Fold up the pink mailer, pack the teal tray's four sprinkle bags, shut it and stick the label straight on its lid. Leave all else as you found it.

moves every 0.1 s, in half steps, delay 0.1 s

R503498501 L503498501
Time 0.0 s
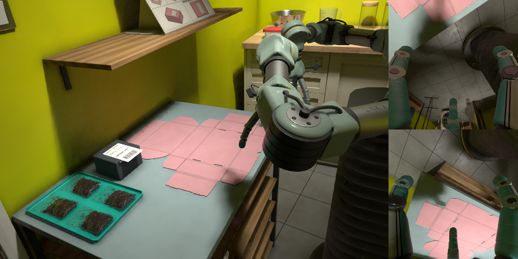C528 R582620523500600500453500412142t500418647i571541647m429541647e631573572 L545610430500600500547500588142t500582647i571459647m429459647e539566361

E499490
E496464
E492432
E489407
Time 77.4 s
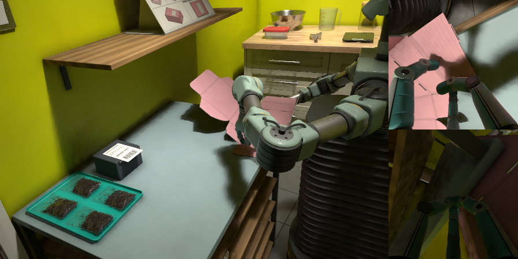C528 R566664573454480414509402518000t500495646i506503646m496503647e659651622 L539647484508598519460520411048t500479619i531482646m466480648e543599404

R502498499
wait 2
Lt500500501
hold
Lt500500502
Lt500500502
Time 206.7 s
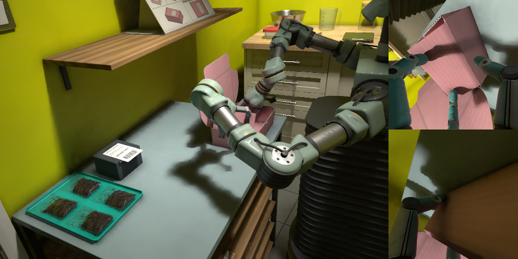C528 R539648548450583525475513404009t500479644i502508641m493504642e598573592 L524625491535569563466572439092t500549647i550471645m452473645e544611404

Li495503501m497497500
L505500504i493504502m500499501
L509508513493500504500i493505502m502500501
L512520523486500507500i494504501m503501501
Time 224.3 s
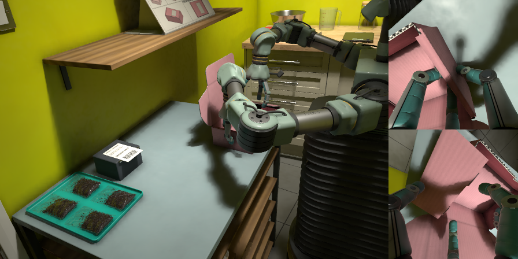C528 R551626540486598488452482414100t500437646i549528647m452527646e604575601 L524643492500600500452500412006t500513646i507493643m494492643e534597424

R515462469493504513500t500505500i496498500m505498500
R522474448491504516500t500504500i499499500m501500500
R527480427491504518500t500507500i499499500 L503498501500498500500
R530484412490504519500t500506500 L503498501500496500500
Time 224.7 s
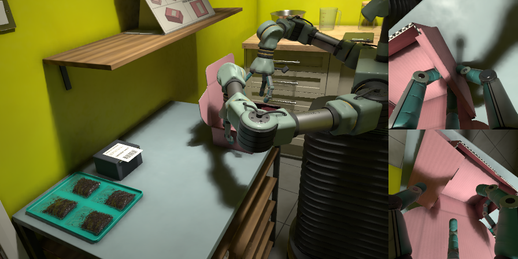C528 R554619531476596484453474416092t500442646i546526647m456526646e604572600 L524643492500600500452500412006t500513646i507493643m494492643e534597424

R531486404490504519500t500506500 L503496501500494500500
R524490413491504516500t500502500i496498500m503498500 L501496502500494500500
R515496422495504512500t500501500i499500500m500500501e457532453 L502498504500494500500
R506500426497502506500t500501500m499500500e448552444 L502498504500494500500
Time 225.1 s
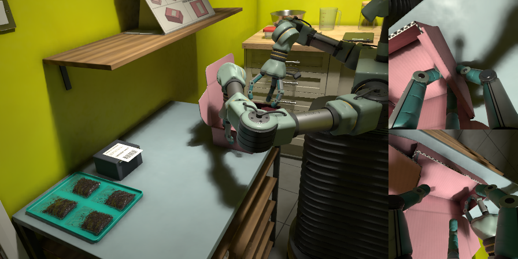C528 R557618516466592480454465418087t500447646i544525647m456525646e601571595 L524643492500600500455500411006t500513646i507493643m494492643e534597424

R502504427e446560436 L501498502500494500500
R499508426i501501500e452552430 L502498499500494500500
R497514427e457546428 L502498499501494502500
R492518425 L502498499501492502500i497507497
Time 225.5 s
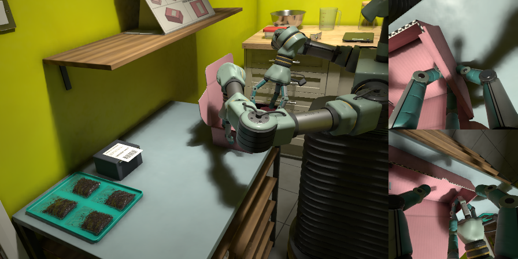C528 R557619503465591479454464419088t500448646i544526647m455526646e592580584 L524643492500600500458500409006t500513646i507494643m494492643e534598425

R487520428e469532428 L502496499500492500500
R484520436
R487518450 L503496501500496500500
R493512470
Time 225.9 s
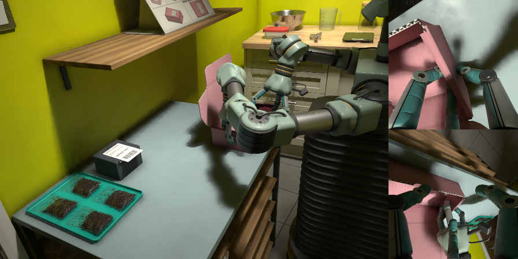C528 R554623490465591480454464419088t500448646i545526647m455526646e586586571 L524643492500600500461500408006t500513646i507494643m494492643e534598424

hold
hold
hold
hold
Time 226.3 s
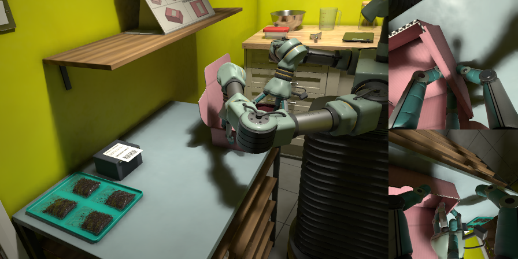C528 R553624488465591479454464419088t500448646i545526647m455526646e584587567 L524643492500600500462500407006t500513646i507494643m494492643e534598424

Lm502507498
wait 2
R498510488e493520488 L502496499
R495524478
R494536476e490544476
R494540485
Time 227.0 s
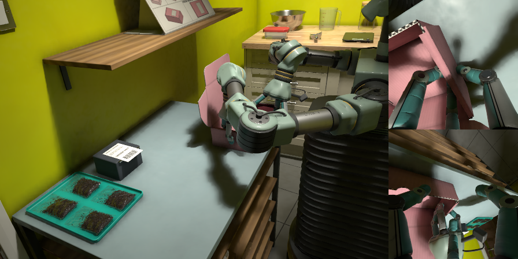C528 R553626486465591479454464419088t500448646i545526647m455526646e584589565 L524643492500600500462500407006t500513646i507494643m494492643e534597424

R499540494
R502532499
R504526500e498534501
R503518501 Lm501508497
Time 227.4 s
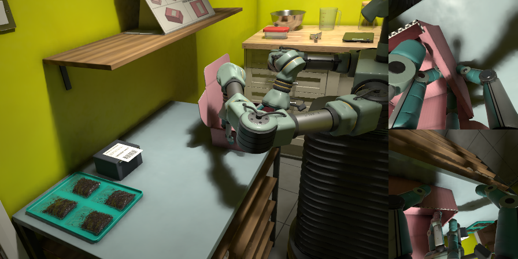C528 R552634484465591479454464419088t500448646i545526647m455526646e583595563 L524643492500600500462500407006t500513646i507494643m494492643e534598424

R503512501
hold
Rm502499501
hold
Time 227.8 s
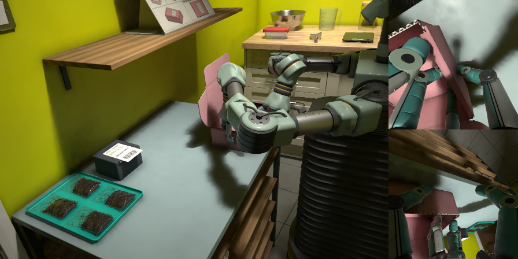C528 R552636484464591479454463419089t500448646i545526647m454527646e583598563 L524643492500600500462500407006t500514646i507494643m494493643e534598424

Rm502498501
hold
R503512501m502497502
R504520503
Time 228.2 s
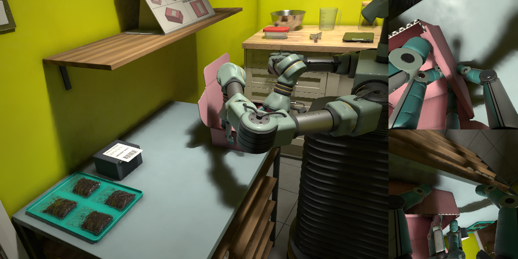C528 R552636484463591479454463419089t500448646i545526647m454528646e583598563 L524643492500600500462500407006t500514646i507494643m494493643e534598424

R504526503m502496502
R502528504
Rm505491501
Rm506489502
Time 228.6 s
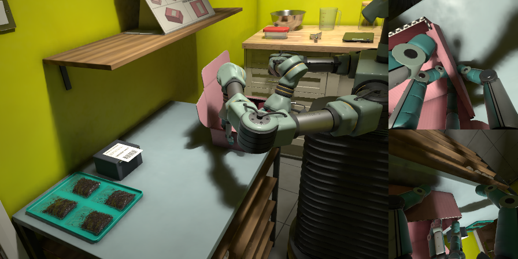C528 R552637484461590478456461419093t500448646i545526647m452535646e583600564 L524643492500600500462500407006t500515647i507495643m494493643e534598424

Rm507486502
Rm508484502 Lt500487493m501507498
Rm508482502
R502518504m509481501e499520494 Le499498503
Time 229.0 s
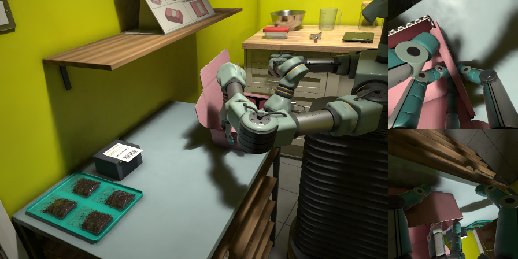C528 R552638484461589478456461419093t500448646i545526647m453536646e583600564 L524643492500600500462500407006t500515647i507495643m494493643e534598424

R502524504m510479501
R502530504m510478501
Rm510477501
Rm511475501
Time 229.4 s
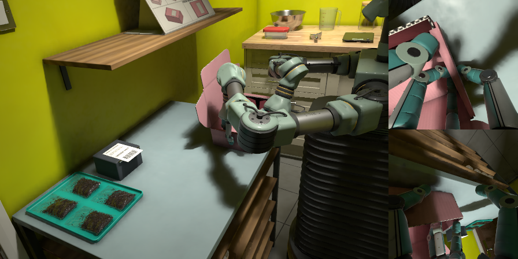C528 R552638484460589478457460419093t500448646i545526647m453536646e583602564 L524643492500600500462500407006t500515646i507495643m494493643e534598424

Rm512473501
Rm512472500
Rm513470500
Rm514469499
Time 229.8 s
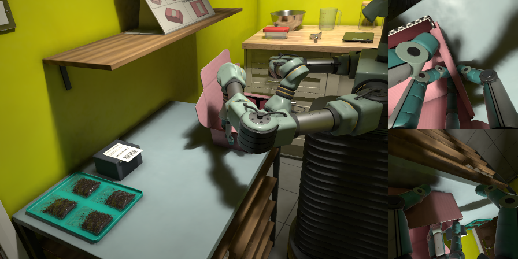C528 R552638483459588477457459419093t500448646i545526647m453535646e583602564 L524643492500600500462500407006t500515646i507495643m494493643e534598424

R503516505m515469499 Lm500508498
R503504505m515468499 L503496501
R503494505m515467498
R504486503m514471497
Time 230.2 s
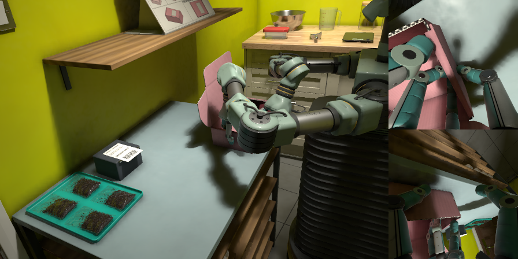C528 R552637484459588478457460419089t500448646i545526647m453526646e583601564 L524643492500600500462500407006t500514646i507494643m493492643e534598424

R501472502m506491499
R504458503m496514502
R506470503m494519503
R504484503m491517501
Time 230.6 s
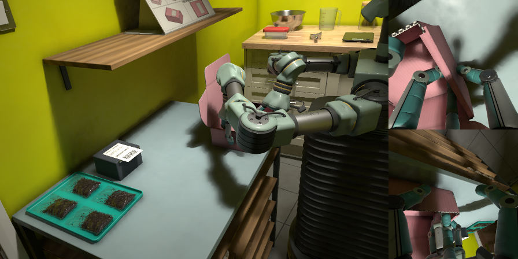C528 R552634484464591479454463419078t500448646i545526647m463507646e583598563 L524643492500600500462500407006t500514646i507494643m493492643e534598424

R503494501m494511500
hold
hold
L504496503t500491496i498505498m502505498
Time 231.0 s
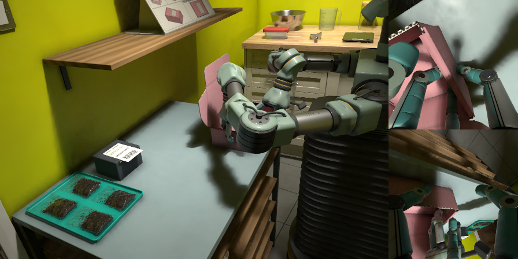C528 R552632484465591479454464419087t500448646i545526647m456525647e583596563 L524643492500600500462500407006t500514646i507494643m493492643e534598424

L505496504t500497499i499502500m500502500
Lt500501500i501500500m499500500
Lt500502500i502499500m498499500
Lt500503500i503499500m497499500
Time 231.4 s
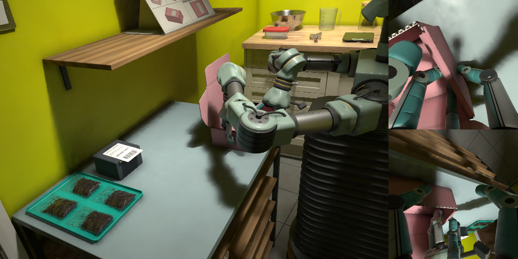C528 R552632484465591479454464419088t500448646i545526647m455525647e583596563 L524643492500600500462500407009t500516646i508493644m493492644e534598425

Lt500503499i504498500m496498500
Lt500512500i513494502m485494502
R503498501 Lt500512500i514493502m485495502
Li512495502m488496502
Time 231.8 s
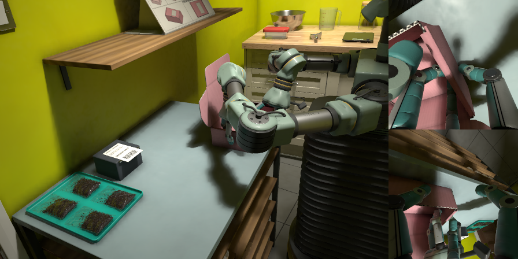C528 R552632484465591479454464419088t500448646i545526647m455525647e583596563 L524643492500600500462500407026t500524646i516489645m484488645e534598425

Lt500503500i507497501m494498501
R505496502t500496500i504502500m496503500 Lm497499501
R515488508t500488500i511506500m489507500
R528476519t500487500i512506500m488507500
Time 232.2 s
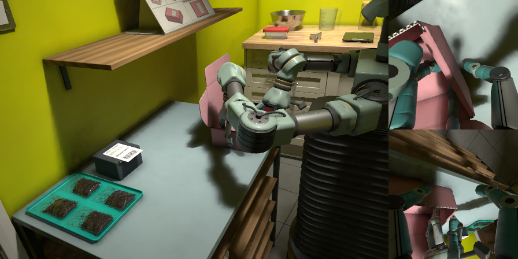C528 R552632484465591479454464419093t500445646i547527647m453527647e583596564 L524643492500600500462500407042t500530646i525485646m475485646e534598425

R539462536498500501500 Lm499500500
R545452551
R540446567492498502500
R529446577488498502500 L504498503
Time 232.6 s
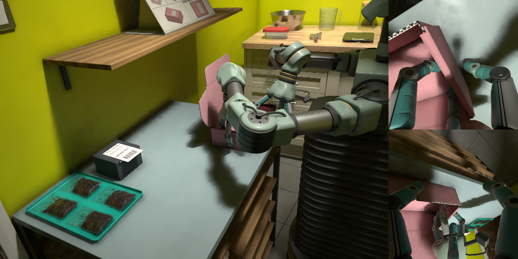C528 R558626490464591479454463419115t500434646i557532647m443533647e584593569 L524643492500600500462500407043t500530646i525485646m474485646e534598425

R517450588485496501500 L506498506
R509456595485496501500 L506498508
R504466597483496502500 L506498508
R501474597483496502500
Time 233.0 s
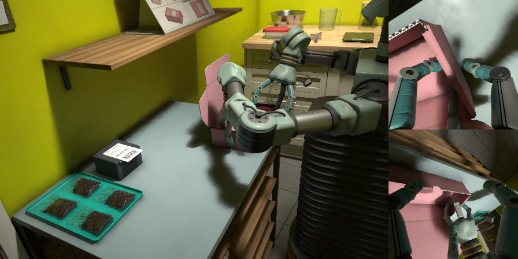C528 R562617507464588469456455422116t500434646i557532647m443533647e592595590 L525643493500600500462500407043t500530646i525485646m474485646e534598426

R502486598482496500500
R501496601480494501500
R499506609479494502500
R495510616479492502500
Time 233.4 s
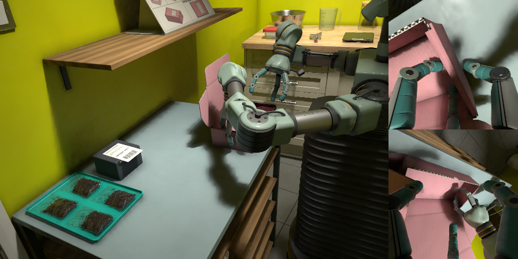C528 R561615524464583457459445427116t500434646i557532647m443533647e604605607 L525643493500600500462500407043t500530646i525485646m474485646e534598426

R491514620479492502500
R490516614478492505500
R488522597478494505500 L502496499
R487528575480494504500
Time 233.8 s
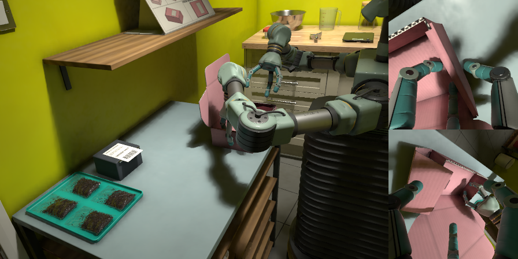C528 R560617543465577446463436433116t500434646i557532647m443533647e616614618 L525643493500600500462500407043t500530646i525485646m474485646e534598426

R488542542480494504500
R490556515482496505500
R492562493485498506500
R493556488491500505500
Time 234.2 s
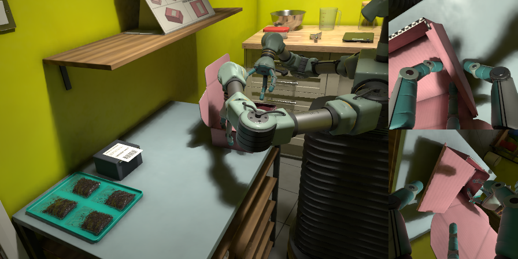C528 R558624552465568435468426440116t500434646i557532647m443533647e625626621 L525643493500600500462500407043t500530646i525485646m474485646e534598425

R496534488495500503500
R499514494
hold
hold
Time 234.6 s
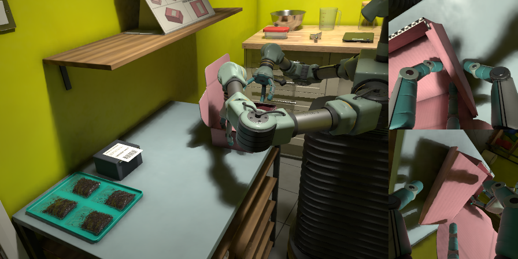C528 R556631550464564432469423444116t500434646i557532647m443533647e627634620 L525643493500600500462500407043t500530646i525485646m474485646e534598425

hold
R491500482505500497500t500512500i493496500m507496500 L506498508
R481502465511500494500t500515500i490494500m510495500 L509498513
R479496461513500495500i490494500m510495500 L508498511
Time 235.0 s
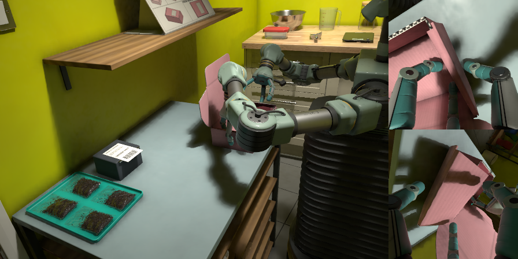C528 R555632548465566434468425442101t500444647i551529647m448530647e624632618 L526643495500600500462500407043t500530646i525485646m474485646e533598427

R484490470513500495500t500504500i496498500m504498500
R489488479512500493500t500490500i496498500m504498500
R490492481516500492500t500497501i492496500m507495500
R491496478518500491500t500514499i475486495m525485495
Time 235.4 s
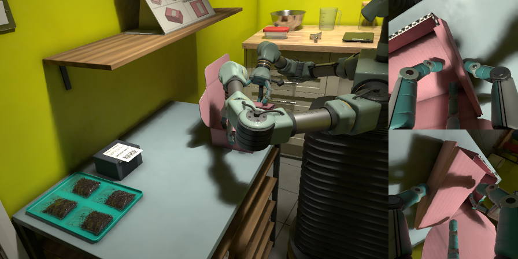C528 R552631543468573440465432436092t500441647i544525647m455526647e617626615 L526643495500600500462500407044t500530646i525485646m474485646e533598427

R492498477518500491500t500532495i462478487m538478487 L503496501t500499500
R495498482512502493500t500504500i507504501m494504501
R500498491t500492501m480512504
Rt500485501i526515505 Lt500498500
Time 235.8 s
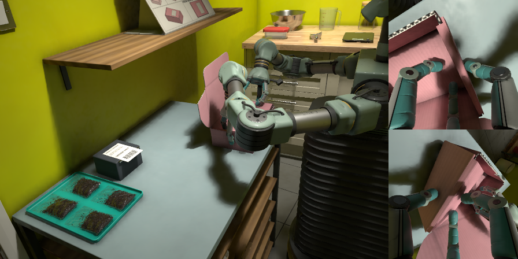C528 R550631540471579446462439431056t500457646i528516645m472516645e612621613 L526643495500600500462500407044t500531647i525485646m474485646e533598427

Rt500492500i510506500 Lt500498500
L503498501
hold
Rt500501500
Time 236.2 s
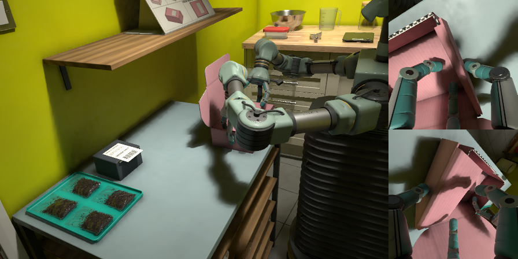C528 R550631540471580447462439430089t500444647i544526646m456526647e612620613 L526643495500600500462500407044t500531647i525485646m474485646e533598427

Rt500499500i498499500m502499500
R499506494509500495500t500503500i497498500m503498500 Lt500498499
R495516487519500490500t500507500i493496500m507496500
R492526481528498485500t500511500i489493499m511493499
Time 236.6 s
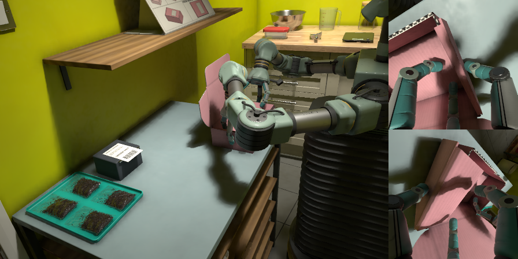C528 R550633539473583451460444427083t500446647i541524646m459524647e610618611 L526643495500600500462500407044t500530647i525485646m474485646e533598427

R493530483534498482500t500511499i489493498m511493498
R497524490527500486500t500512499i488493498m512493498
Rt500501500i506504501m494504501
Ri510506502
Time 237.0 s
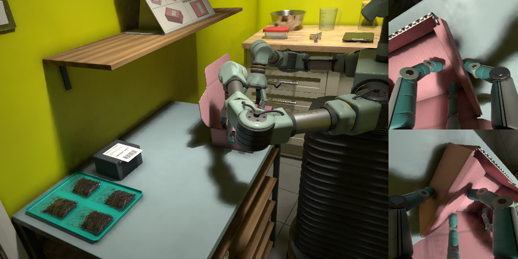C528 R549638538481592464456460420058t500457646i530517645m471517645e604611607 L526643495500600500462500407043t500530647i525485646m474485646e533598427

Rt500497501m490506501
Ri504502500m496502500
R503498501500500500500t500499500i499500500m500499500
R504502503507500496500i491495500m509494500 Lt500497499
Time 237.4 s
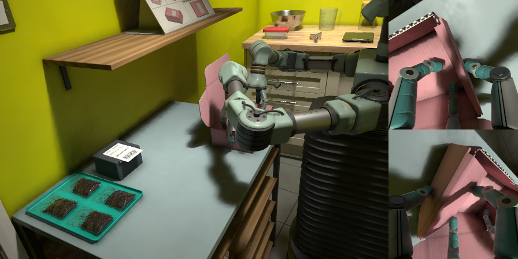C528 R549638538481592465456461419077t500452647i540523647m461523646e604610607 L526643495500600500462500407044t500531647i525485646m474485646e533598427

R505510509516500492500t500504500i496498500m504498500
R508516511525500487500t500508499i493496498m507496498
R509520513528500485500t500512498i491494497m509494497 Lt500498500
R510516511523500488500 Lt500501500
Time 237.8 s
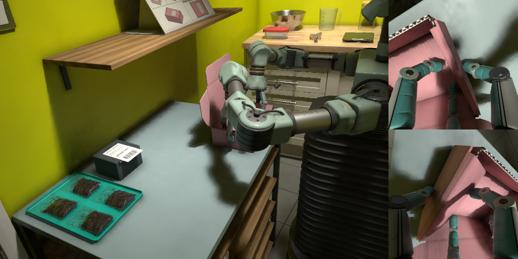C528 R550640539487596475454472416065t500457646i533520646m467520646e602607605 L526643495500600500462500407042t500528646i525485646m474485646e533598427

R506508508t500511499i489493498m511493498 Lt500502501
Rt500509499i491494498m509494498
Rt500509499i492495498m508495498
Rt500507499i494496499m506496499
